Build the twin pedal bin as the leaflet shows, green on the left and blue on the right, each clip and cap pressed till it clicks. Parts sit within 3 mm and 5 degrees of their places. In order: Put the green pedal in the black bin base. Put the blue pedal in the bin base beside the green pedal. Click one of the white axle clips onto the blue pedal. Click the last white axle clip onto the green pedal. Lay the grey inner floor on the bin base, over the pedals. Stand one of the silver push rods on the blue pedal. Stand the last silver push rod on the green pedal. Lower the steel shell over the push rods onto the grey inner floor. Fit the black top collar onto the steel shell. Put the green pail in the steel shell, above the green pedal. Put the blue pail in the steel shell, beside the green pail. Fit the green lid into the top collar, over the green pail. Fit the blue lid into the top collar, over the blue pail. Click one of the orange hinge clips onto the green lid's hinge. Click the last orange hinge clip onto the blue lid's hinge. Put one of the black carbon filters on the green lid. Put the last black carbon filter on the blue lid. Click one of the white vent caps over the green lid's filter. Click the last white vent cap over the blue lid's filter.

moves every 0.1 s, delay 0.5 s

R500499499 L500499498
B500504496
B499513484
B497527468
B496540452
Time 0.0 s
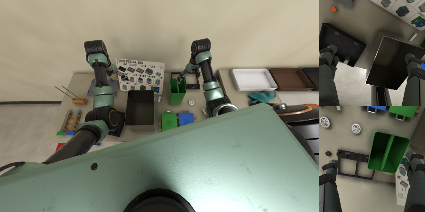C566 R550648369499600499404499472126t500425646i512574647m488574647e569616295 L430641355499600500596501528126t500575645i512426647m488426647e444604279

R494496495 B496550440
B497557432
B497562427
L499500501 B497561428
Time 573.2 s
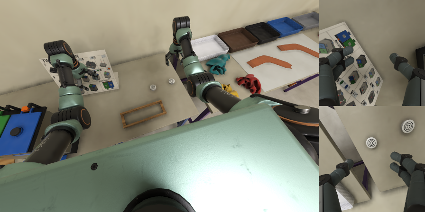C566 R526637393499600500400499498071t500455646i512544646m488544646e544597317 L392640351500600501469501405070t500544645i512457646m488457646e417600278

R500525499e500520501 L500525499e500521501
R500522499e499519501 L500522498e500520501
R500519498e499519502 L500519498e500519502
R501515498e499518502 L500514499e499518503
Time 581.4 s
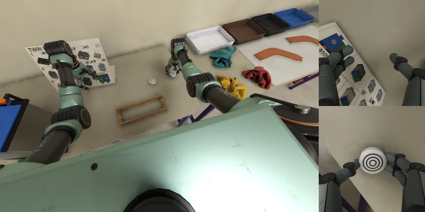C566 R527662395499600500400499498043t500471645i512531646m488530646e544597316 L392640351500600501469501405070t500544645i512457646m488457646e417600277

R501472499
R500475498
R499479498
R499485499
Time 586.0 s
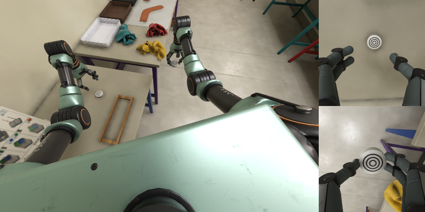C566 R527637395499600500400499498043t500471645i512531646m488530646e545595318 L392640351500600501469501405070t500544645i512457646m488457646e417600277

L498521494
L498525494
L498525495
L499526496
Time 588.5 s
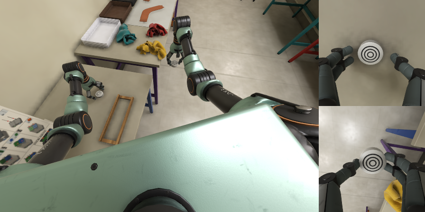C566 R527637395499600500400499498043t500470645i512531646m488530646e545595318 L390666349500600501469501405072t500545646i512456646m488456646e417604274

R500502499e499502501 L500502499e499501502
R501502498e500504501 L500502499e499503502
R501503498e500503501 L500503498e499503502
R501502499e499501502 L501502499e500501502
R500503499e499501502 L501502498e500501502
Re499501502 L501501499e500501503
L500500499
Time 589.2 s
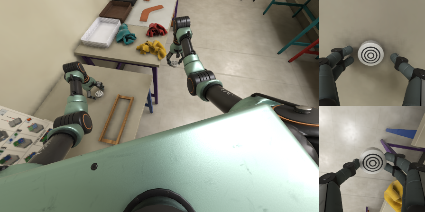C566 R527637395499600500400499498043t500470645i512531646m488530646e545595318 L390666349500600501469501405072t500545646i512456646m488456646e417603274

hold
hold
hold
Lt500495500i500505500m500505500
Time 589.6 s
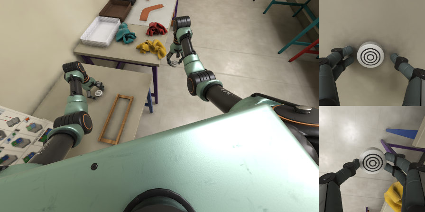C566 R527637395499600500400499498043t500470645i512531646m488530646e545595318 L390666349500600500469501405072t500545646i512456646m488456646e417604274

hold
Lt500495500i500505500m500505500
Lt500495500i500505500m500505500
Lt500495500i500505500m500505500
Lt500495500i500505500m500505500
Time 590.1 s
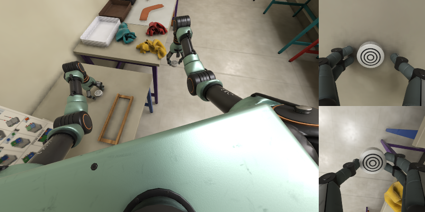C566 R527637395499600500400499498043t500470645i512531646m488530646e545595318 L390666349500600501469501405070t500544646i512457646m488457646e417604274

Lt500495500i500505500m500505500
Lt500495500i500505500m500504500
Lt500495500i500505500m500505500
Lt500495500i500505500m500504500
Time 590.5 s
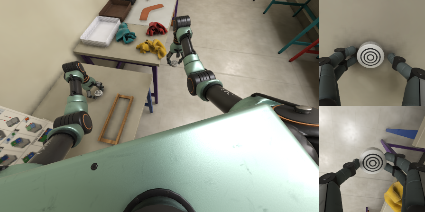C566 R527637395499600500400499498043t500470645i512531646m488530646e545595318 L390666349500600501469501405057t500538646i512463646m488463646e417604274

Lt500499499i500501500m500500501
Lt500490498i500506499m500506499
Lt500482495i500513497m500513497
Lt500477493i500517496m500517496
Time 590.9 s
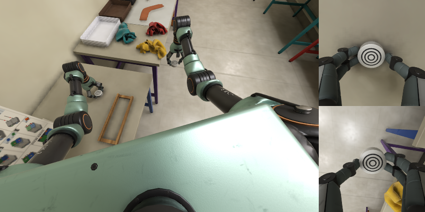C566 R527637395499600500400499498043t500470645i512531646m488530646e545595318 L390666349500600501469501405047t500533646i512468646m488468646e417604274

Lt500479493m500517496
Lt500478493i500518495m500518495
hold
L500498499
L501494498
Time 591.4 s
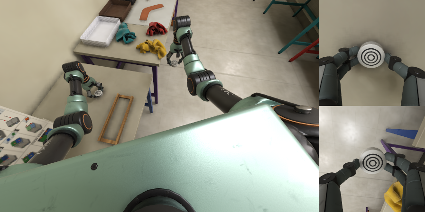C566 R527637395499600500400499498043t500470645i512531646m488530646e545595318 L390666349500600501469501405044t500531645i512469646m488469646e417604274

L501488498
L501481499
L500474500
L500470499
L500469498
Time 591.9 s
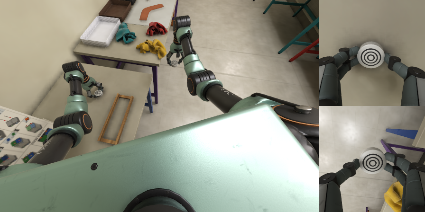C566 R527637395499600500400499498043t500470645i512531646m488530646e545595318 L390665349500600501469501405043t500530645i512470646m488469646e417604274

L501470498
L501471499
L500475499
L500480499
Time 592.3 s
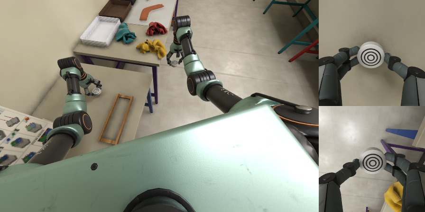C566 R527637395499600500400499498043t500470645i512531646m488530646e545595318 L390657349500600501469501405043t500530645i512470646m488469646e417604274

L500484499
L501489499
hold
L501498499
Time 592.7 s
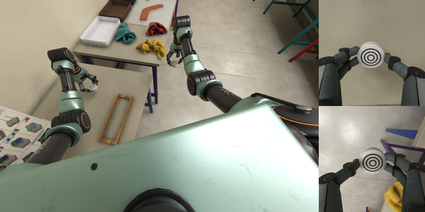C566 R527637395499600500400499498043t500470645i512531646m488530646e545595318 L390645349500600501469501405043t500530645i512470646m488469646e416603275

hold
hold
hold
R501497498 L500496499
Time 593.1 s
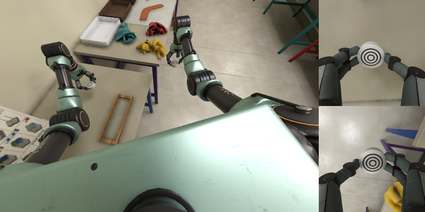C566 R527637395499600500400499498043t500470645i512531646m488530646e545595318 L390640349500600501469501405043t500530645i512470646m488469646e416601276

R501492498e499491501 L500492499e500490502
R501486499e499484501 L500486499e500484502
R500481499e499478502 L501482498e500479501
R500479498e499477502 L501479498e500477502
R500474499e499475502 L501474499e500475503
R500471499e499474503 L500471499e499474503
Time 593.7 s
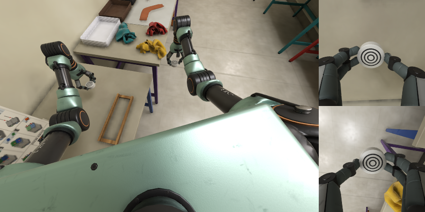C566 R527637394499600499400499498043t500470645i512531646m488530646e545595317 L390640349500600501469501405043t500530645i512470646m488469646e415601276

R501473499e499475502 L500473499e499475503
R501476499e499476502 L500475499e499475502
R500476499t500519495i500482495e499475502 L501476499e500476502
R500478499e499476501 L501478498e500477502
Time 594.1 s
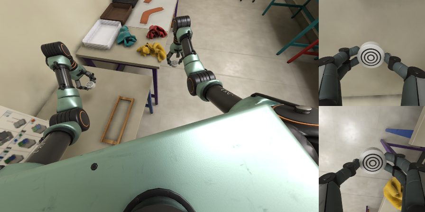C566 R527637394499600500400499498043t500470645i512531646m488530646e545597318 L390640349500600500469501405043t500530645i512470646m488469646e416602276

R500478498e499476501 L501478499e500476502
R501477498e499476501 L500477499e500475502
R501476499e499475502 L500476499e500475502
R501477499e499475502 L500477498e500476502
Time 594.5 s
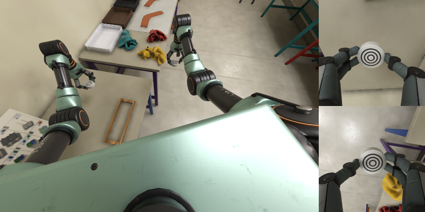C566 R527636395499600500400499498043t500470645i512531646m488530646e545596318 L390638349500600501469501405043t500530645i512470646m488469646e415602276

R500477499e499475502 L500477498e500476502
R500477498e499476502 L501477499e500476502
R500477498e499476501 L501478499e500476502
R500478498e499476501 L501478499e500476502
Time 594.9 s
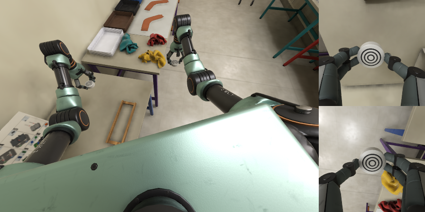C566 R527636395499600500400499498043t500470645i512530646m488529646e545595318 L390638349500600501469501405043t500530645i512470646m488469646e415600276

R500477499e499475502 L500477498e500476502
R501477499e499475502 L500477498e500476502
R501477499e499475502 L500477498e500476502
R501477498e499476502 L501477499e500475502
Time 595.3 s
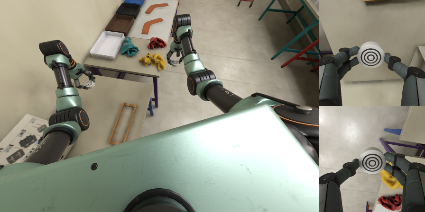C566 R527636394499600500400499498043t500470645i512530646m488529646e545595318 L390638349500600501469501405043t500530645i512470646m488469646e416601276

R500476498e499475502 L501475499e500474503
R500477498e499475502 L501477499e500475502
R500477499e499475502 L500477499e500475502
R501479499e499476502 L500480498e500477502
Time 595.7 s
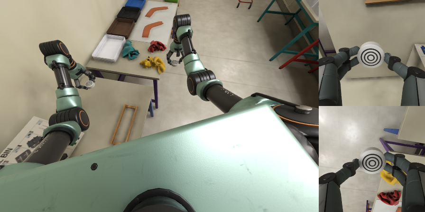C566 R527636395499600500400499498043t500470645i512530646m488529646e545596318 L390638349500600501469501405043t500530645i512470646m488469646e415602276

R501482499e499477501 L500482498e500477501
R501487498e499482501 L501487498e500482501
R500493498e499489501 L501493499e500489502
L501497499
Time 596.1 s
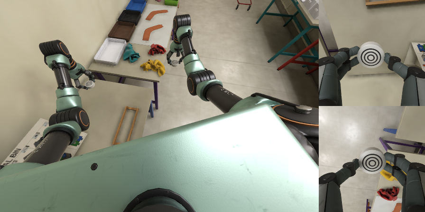C566 R527636394499600500400499498043t500470645i512530646m488529646e545596318 L390638349500600501469501405043t500530645i512470646m488469646e415602276

hold
hold
B500500502
B500499506
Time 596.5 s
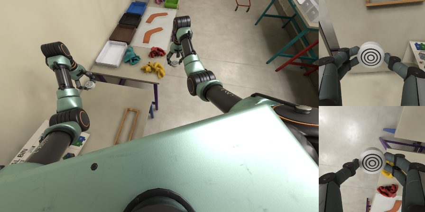C566 R527637395499600500400499498043t500470645i512530646m488529646e545596317 L390640349500600500469501405043t500530645i512470646m488469646e416601276

B500497513
B499496521
B499495529
B499494536
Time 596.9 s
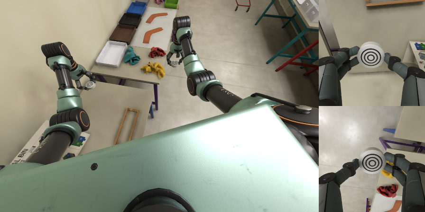C566 R527637394499600500400499498043t500470645i512530646m488529646e545595317 L390640349500600500469501405043t500530645i512470646m488469646e416601275

Lt500479494m500518495 B499492543
B499491550
B499490555
B499490561
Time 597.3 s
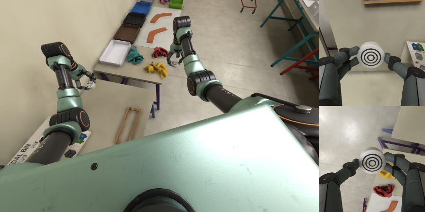C566 R527637394499600500400499498043t500470645i512530646m488529646e545595317 L390640349500600500469501405043t500530645i512470646m488469646e415601275

B499488568
B499487571
B499486577
B499487578
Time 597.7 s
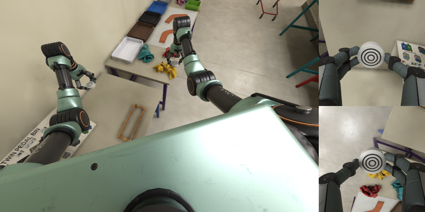C566 R527637394499600500400499498043t500470645i512530646m488529646e545595317 L390640349500600501469501405043t500530645i512470646m488470646e416601275

B499486582
B498485584
B498484587
B499485589
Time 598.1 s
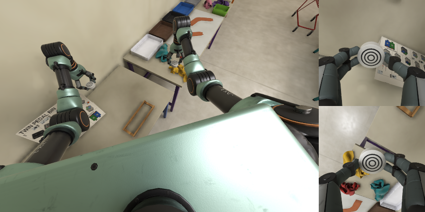C566 R527637394499600500400499498043t500470645i512530646m488529646e547595316 L390640349500600501469501405043t500530645i512470646m488470646e417601278

B499485589
B499485589
B498484588
B499484586
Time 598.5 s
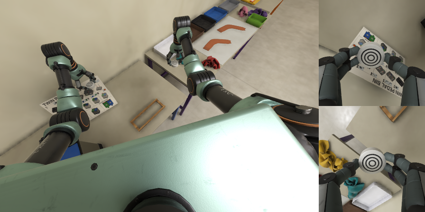C566 R527637394499600499400499498043t500470645i512530646m488529646e547595316 L390640348500600501469501405043t500530645i512470646m488470646e417601278

B499485582
B499486582
B498486579
B499487573
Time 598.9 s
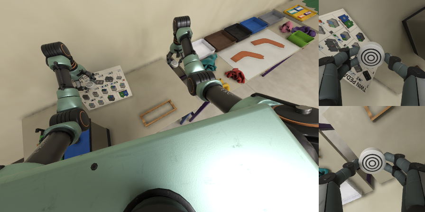C566 R527637394499600499400499498043t500470645i512530646m488529646e547595316 L390640349500600501469501405043t500530645i512470646m488470646e417601278

B499488569
B499489564
B499490560
B499491553
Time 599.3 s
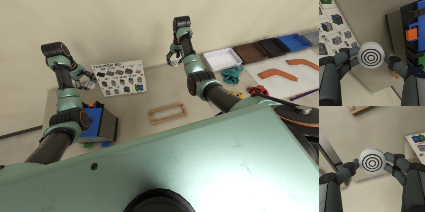C566 R527637394499600499400499498043t500470645i512530646m488529646e547595316 L390640349500600501469501405043t500530645i512470646m488470646e416601278

B499492547
B499493540
B499494533
B499495526
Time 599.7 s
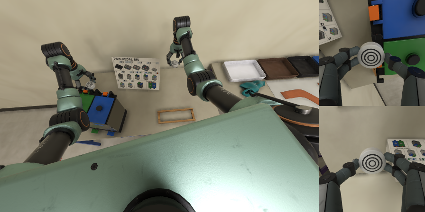C566 R527637395499600499400499498043t500470645i512530646m488529646e545595317 L390640349500600501469501405043t500530645i512470646m488470646e416601275

B499496519
B500498511
hold
hold
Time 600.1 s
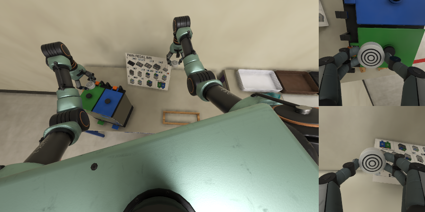C566 R527637395499600500400499498043t500470645i512530646m488529646e546595317 L390640349500600501469501405043t500530645i512470646m488470646e416601277

hold
hold
hold
L501500497
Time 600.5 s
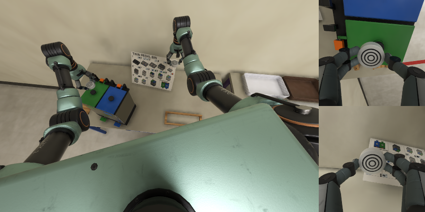C566 R527637395499600500400499498043t500470645i512530646m488529646e545595317 L390640349500600501469501405043t500530645i512470646m488470646e416601276

L501503495
L500505493
L499507492
L499509491
L499510491
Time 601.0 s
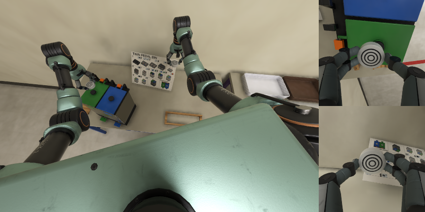C566 R527637394499600500400499498043t500470645i512530646m488529646e545595317 L390640349500600501469501405043t500530645i512470646m488470646e416601275

L498510492
L499511493
L500510496
Rt500521494i500484496m500483494 L501508498
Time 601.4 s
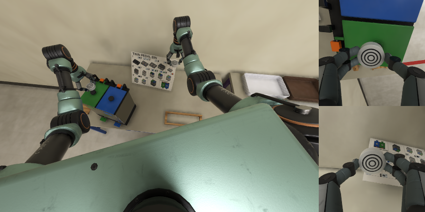C566 R527637394499600500400499498043t500470645i512530646m488529646e545595317 L390642347500600501469501405043t500530645i512470646m488470646e416603273

L501506499
L501504499
hold
hold
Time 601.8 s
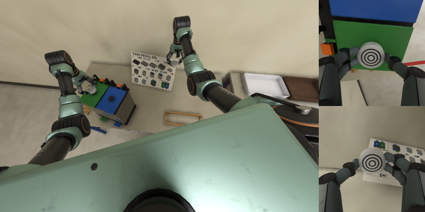C566 R527637395499600500400499498043t500470645i512530646m488529646e545595317 L390647344500600501469501405043t500530645i512470646m488470646e415606270

hold
L500499499
L499499499
L498499499
